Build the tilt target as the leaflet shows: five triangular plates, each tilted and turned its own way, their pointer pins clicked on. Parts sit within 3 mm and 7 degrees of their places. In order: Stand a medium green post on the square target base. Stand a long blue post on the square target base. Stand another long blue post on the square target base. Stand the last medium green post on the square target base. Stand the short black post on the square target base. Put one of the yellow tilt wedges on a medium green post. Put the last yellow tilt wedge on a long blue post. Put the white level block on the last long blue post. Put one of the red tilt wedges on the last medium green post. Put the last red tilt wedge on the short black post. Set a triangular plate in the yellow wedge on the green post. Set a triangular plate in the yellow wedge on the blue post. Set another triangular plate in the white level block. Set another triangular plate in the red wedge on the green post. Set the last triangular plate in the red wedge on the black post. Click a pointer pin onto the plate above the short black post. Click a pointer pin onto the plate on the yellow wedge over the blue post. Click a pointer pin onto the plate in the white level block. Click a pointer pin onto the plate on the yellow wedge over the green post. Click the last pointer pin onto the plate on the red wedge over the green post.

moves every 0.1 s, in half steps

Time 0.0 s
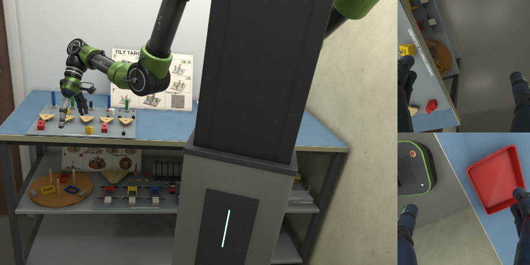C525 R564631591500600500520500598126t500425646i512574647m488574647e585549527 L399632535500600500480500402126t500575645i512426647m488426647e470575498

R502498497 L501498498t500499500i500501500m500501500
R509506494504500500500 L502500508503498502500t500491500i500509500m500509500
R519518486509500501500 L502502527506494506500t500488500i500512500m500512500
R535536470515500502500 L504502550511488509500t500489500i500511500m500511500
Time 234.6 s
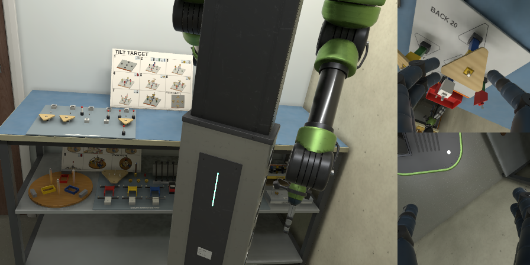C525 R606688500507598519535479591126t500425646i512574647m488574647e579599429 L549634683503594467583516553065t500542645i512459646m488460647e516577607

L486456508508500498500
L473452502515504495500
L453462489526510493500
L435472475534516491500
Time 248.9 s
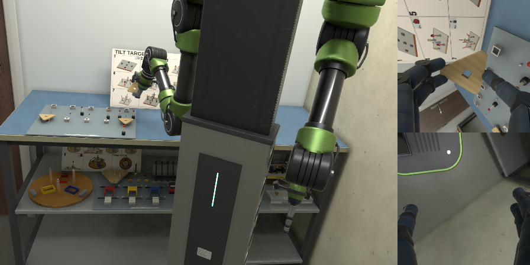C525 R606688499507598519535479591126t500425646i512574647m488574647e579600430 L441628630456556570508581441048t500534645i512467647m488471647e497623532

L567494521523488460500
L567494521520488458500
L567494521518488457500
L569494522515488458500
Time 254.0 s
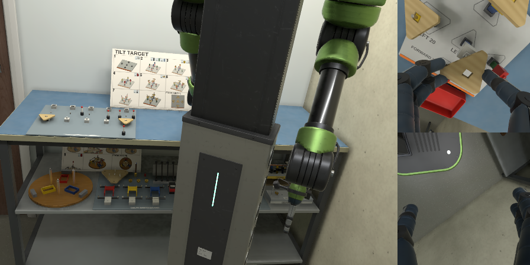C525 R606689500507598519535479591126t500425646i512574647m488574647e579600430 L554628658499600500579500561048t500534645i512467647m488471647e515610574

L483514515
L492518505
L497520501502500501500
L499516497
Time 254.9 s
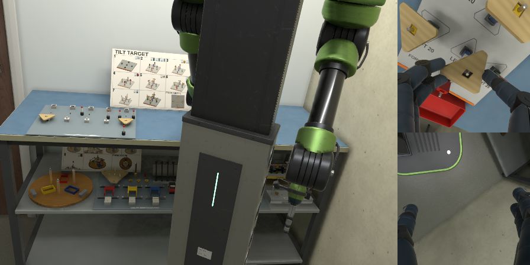C525 R606689500507598519535479591126t500425646i512574647m488574647e579600430 L552633660499600501579501561048t500534645i512467647m488471647e514610573

L499506497
L499510497
L500508500
L500508500
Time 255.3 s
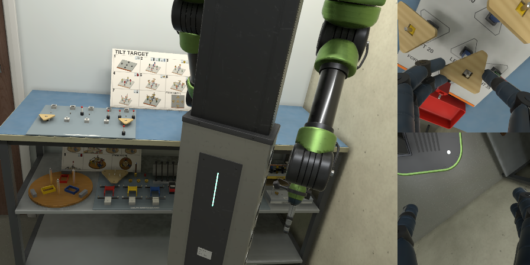C525 R606689499507598519535479591126t500425646i512574647m488574647e579600430 L552634660499600501579501561048t500534645i512467647m488471647e514611573

L498506499
hold
hold
hold
Lt500497499i500503499m500503499
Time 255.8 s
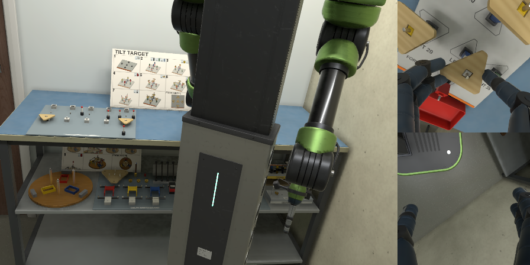C525 R606689499507598519535479591126t500425646i512574647m488574647e579600430 L552635660499600501579500561048t500534645i512467647m488471647e514611573

Lt500499500i500501500m500501500
Lt500501500i500498500m500498500
Lt500503500i500497500m500497500
Lt500504500i500496500m500496500
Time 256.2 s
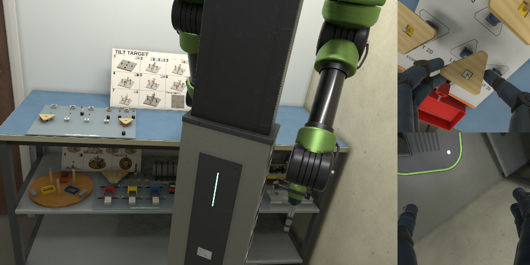C525 R606689500507598519535479591126t500425646i512574647m488574647e579600430 L552635660499600501579501561052t500536645i512465647m488469647e514611573

Lt500507500i500493500m500490500
Lm500490500
Lt500503500i500497500m500493500
Lm500498500
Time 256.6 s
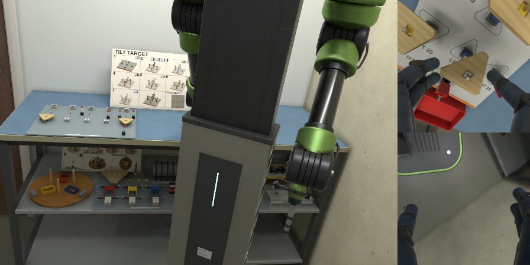C525 R606688500507598519535479591126t500425646i512574647m488574647e579600430 L552635660499600501579501561065t500541645i512459647m488460647e514611572

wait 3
L501484498
L498468496
L483452494504498498500
L460446489507494497500
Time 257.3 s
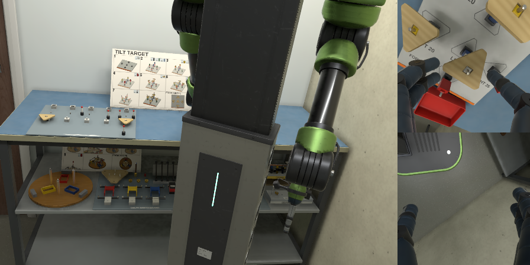C525 R606689500507598519535479591126t500425646i512574647m488574647e579600430 L552632660499600501579500561065t500541645i512459647m488460647e514610573

L423460479509488494500
L393480470512482493500
L373502462510476495500
L368514458508476495500
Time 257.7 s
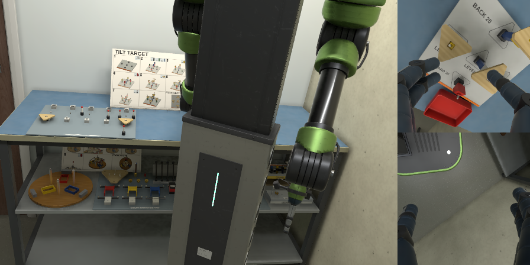C525 R606689499507598519535479591126t500425646i512574647m488574647e579600430 L535626655502600508573493568065t500541645i512459647m488460647e506615566

L369520457504474498500
L371524456498476499500
L374526455493476503500
L375526454489476502500
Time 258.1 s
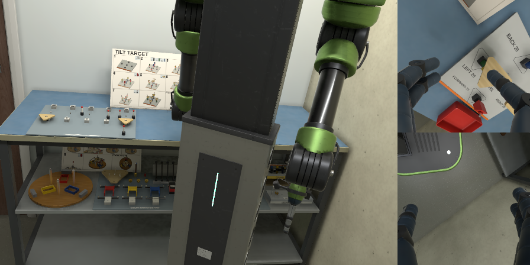C525 R606688499507598519535479591126t500425646i512574647m488574647e579600430 L513630648502600509562491578065t500541645i512459647m488460647e499620555

L384524455488478504500
L395520459486482503500
L416514465489488502500
L435508475492494502500
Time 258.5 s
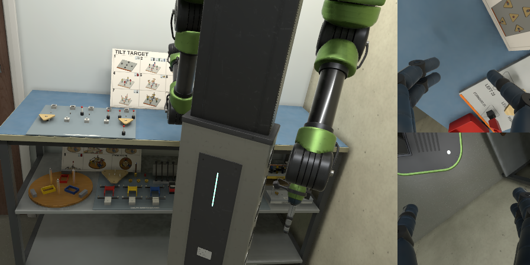C525 R606688499507598519535479591126t500425646i512574647m488574647e579600430 L495634641501600503553497585065t500541645i512459647m488460647e495621550

L463504484
hold
hold
hold
hold
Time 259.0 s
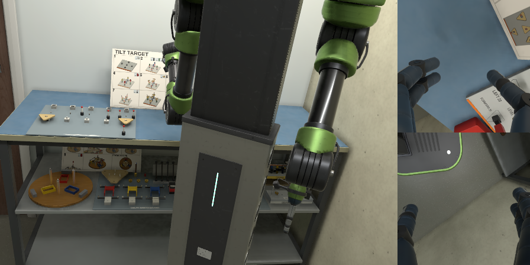C525 R606688499507598519535479591126t500425646i512574647m488574647e579600430 L489635638500600500551500586065t500541645i512459647m488460647e494621549

hold
B502496500
B506487500
B510477500
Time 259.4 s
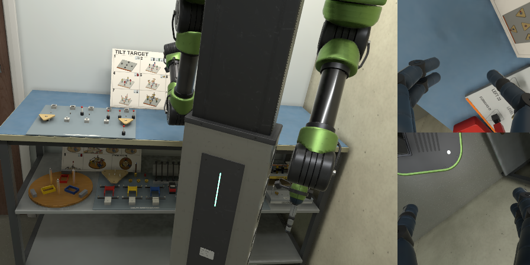C525 R609688500508598519535479591126t500425646i512574647m488574647e582600430 L491635638501600500551500586065t500541645i512459647m488460647e497621550

B510476500
B506485500
hold
hold
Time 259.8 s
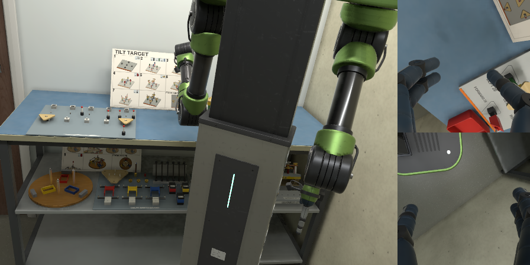C525 R617689500507598519535480591126t500425646i512574647m488574647e589600430 L500635639499600500551500586065t500541645i512459647m488460647e505621550

hold
hold
hold
hold
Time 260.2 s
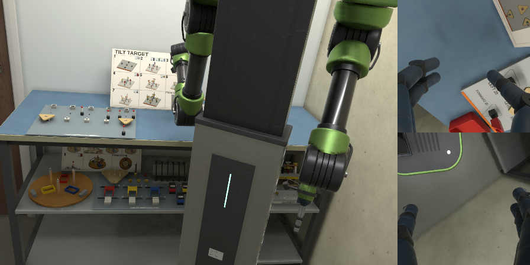C525 R615688500508598519535479591126t500425646i512574647m488574647e589600430 L497635639501600500551500586065t500541645i512459647m488460647e504621550

hold
hold
hold
L484500495
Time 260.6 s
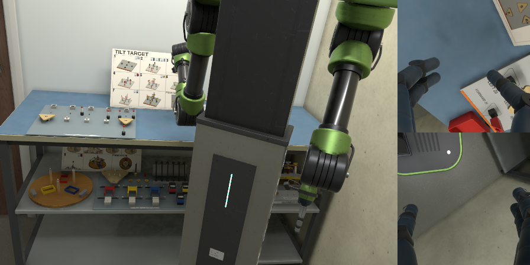C525 R616688500507598519535479591126t500425646i512574647m488574647e589600430 L498635639500600500551500586065t500541645i512459647m488460647e504621550

L471500489
L450502482500498500500
L428504475500494500500
L404506468498490499500
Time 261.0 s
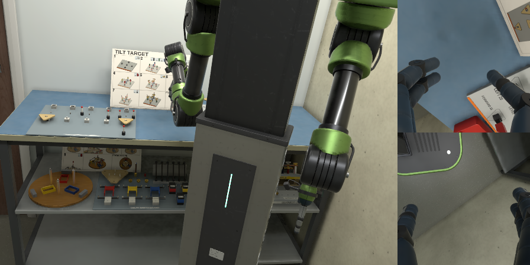C525 R616688500507598519535479591126t500425646i512574647m488574647e589600430 L489636635500600500550500587065t500541645i512459647m488460647e503621548

L384506462498484499500
L374506460500482500500
L372504459500480500500
L372504459500480500500
